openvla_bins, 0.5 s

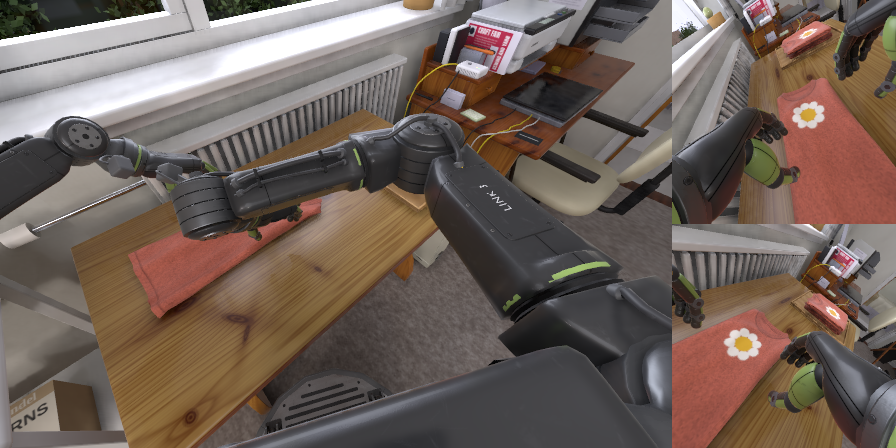R -138 -2 532, -13 50 86, 53 -70 48, 54, tips 15 12 124, 21 81 125, 4 81 125, -12 82 121, -27 83 109. L -293 -56 583, 17 68 71, -66 62 -43, 54, tips 15 -13 124, 21 -81 125, 4 -81 125, -13 -82 122, -28 -84 109. Base. Head -14 52. Camera 508, 0 -62 -78

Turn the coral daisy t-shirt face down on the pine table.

98 138 137 131 141 152 142 128 128 128 128 128 128 128 128 128 128 128 128 128 128 128 131 128 140 124 150 148 142 128 128 128 128 128 128 128 128 128 128 128 128 128 128 128 128 128 128 128 128
